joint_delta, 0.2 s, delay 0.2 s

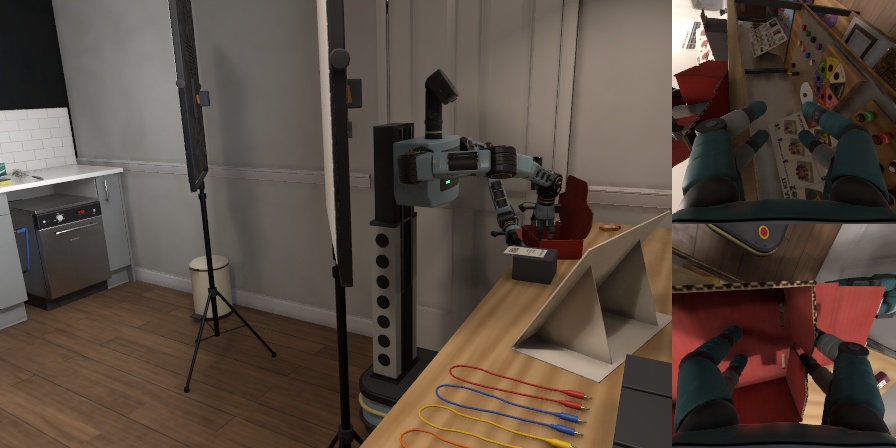R joints 96 -10 -113 70 117 -58 -46, 407 167 852, -12 25 -96, -42 86 28, 60, tips 18 -51 131, 19 25 132, -19 25 133, -19 -52 131. L joints 25 85 -91 102 25 46 16, 319 266 755, 48 -82 -31, -15 27 -95, 35, tips 18 26 131, 19 -26 131, -19 -26 131, -19 25 131. Torso joints 653. Base. Camera 742 -1769 1392, -52 82 -25, 85 53 -4

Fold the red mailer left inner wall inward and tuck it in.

R493503501499501505494491t500500500i500490499m500490499r500500500 L500500500500499500501499t500500500i500500500m500500500r500500500 B500500500
